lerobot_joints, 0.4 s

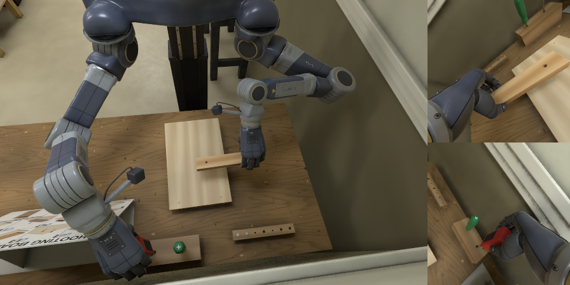R joints 26 76 -45 71 56 -88 0, 633 -150 248, 0 0 -100, 88 47 0, 35, tips 17 22 124, 20 73 126, 4 72 125, -12 70 121, -28 69 109. L joints 56 75 -90 135 43 -91 74, 385 155 132, 0 0 -100, -100 0 0, 33, tips 15 -22 124, 20 -71 126, 5 -71 125, -13 -71 121, -27 -66 109. Torso joints 600. Base. Camera 669 5 819, -46 7 -89, 11 99 2
{"right_j1.pos": 25.6, "right_j2.pos": 76.4, "right_j3.pos": -44.9, "right_j4.pos": 70.7, "right_j5.pos": 56.4, "right_j6.pos": -87.8, "right_j7.pos": 0.5, "right_grip.pos": 37, "right_thumb_x.pos": 16.5, "right_thumb_y.pos": 22.2, "right_thumb_z.pos": 124.2, "right_index_x.pos": 19.8, "right_index_y.pos": 73.3, "right_index_z.pos": 125.5, "right_middle_x.pos": 4.1, "right_middle_y.pos": 71.9, "right_middle_z.pos": 125.3, "right_ring_x.pos": -12.2, "right_ring_y.pos": 70.3, "right_ring_z.pos": 121.4, "right_little_x.pos": -27.9, "right_little_y.pos": 68.8, "right_little_z.pos": 109.5, "left_j1.pos": 56.1, "left_j2.pos": 74.6, "left_j3.pos": -90.0, "left_j4.pos": 134.8, "left_j5.pos": 43.0, "left_j6.pos": -91.4, "left_j7.pos": 73.6, "left_grip.pos": 35, "left_thumb_x.pos": 14.9, "left_thumb_y.pos": -22.3, "left_thumb_z.pos": 124.2, "left_index_x.pos": 20.3, "left_index_y.pos": -70.7, "left_index_z.pos": 125.7, "left_middle_x.pos": 5.0, "left_middle_y.pos": -70.7, "left_middle_z.pos": 125.3, "left_ring_x.pos": -12.6, "left_ring_y.pos": -70.8, "left_ring_z.pos": 121.4, "left_little_x.pos": -27.2, "left_little_y.pos": -66.1, "left_little_z.pos": 109.3, "t1.pos": 600.2, "forward.pos": 0.0, "left.pos": 0.0, "turn_left.pos": 0.0}

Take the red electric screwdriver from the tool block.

{"right_j1.pos": 26.1, "right_j2.pos": 73.5, "right_j3.pos": -45.7, "right_j4.pos": 71.9, "right_j5.pos": 55.0, "right_j6.pos": -86.1, "right_j7.pos": 0.1, "right_grip.pos": 22, "right_thumb_x.pos": 18.5, "right_thumb_y.pos": 66.2, "right_thumb_z.pos": 104.2, "right_index_x.pos": 19.8, "right_index_y.pos": 46.5, "right_index_z.pos": 117.1, "right_middle_x.pos": 4.7, "right_middle_y.pos": 57.4, "right_middle_z.pos": 120.1, "right_ring_x.pos": -11.6, "right_ring_y.pos": 64.3, "right_ring_z.pos": 119.8, "right_little_x.pos": -27.8, "right_little_y.pos": 68.6, "right_little_z.pos": 109.5, "left_j1.pos": 56.2, "left_j2.pos": 74.6, "left_j3.pos": -89.9, "left_j4.pos": 134.9, "left_j5.pos": 43.0, "left_j6.pos": -91.3, "left_j7.pos": 73.5, "left_grip.pos": 19, "left_thumb_x.pos": 18.9, "left_thumb_y.pos": -66.4, "left_thumb_z.pos": 105.1, "left_index_x.pos": 19.9, "left_index_y.pos": -42.5, "left_index_z.pos": 115.6, "left_middle_x.pos": 4.7, "left_middle_y.pos": -55.3, "left_middle_z.pos": 119.8, "left_ring_x.pos": -12.3, "left_ring_y.pos": -65.0, "left_ring_z.pos": 119.8, "left_little_x.pos": -27.9, "left_little_y.pos": -66.4, "left_little_z.pos": 109.3, "t1.pos": 600.4, "forward.pos": 0.0, "left.pos": 0.0, "turn_left.pos": 0.0}
